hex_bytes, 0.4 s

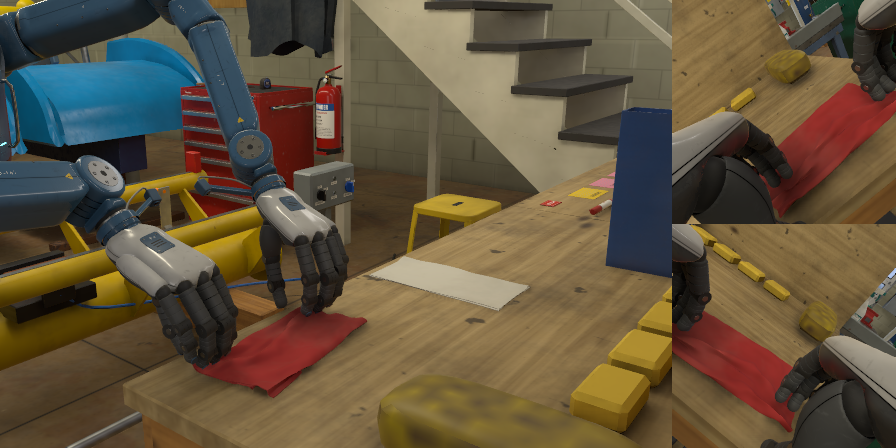R -202 454 939, 17 98 -1, 85 -16 -50, 50, tips 22 31 177, 30 102 178, 6 102 178, -18 103 173, -39 105 155. L -71 457 1112, 6 99 -15, -69 15 71, 56, tips 21 -25 177, 30 -102 178, 6 -102 178, -18 -103 173, -39 -106 155. Camera 1345, 0 28 96, 100 1 0

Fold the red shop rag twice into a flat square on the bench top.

81A7B67858A77F37F4A2680080080080080080080080080080080080080080080080D83A7807697F87F1A058037B87FF800800800800800800800800800800800800
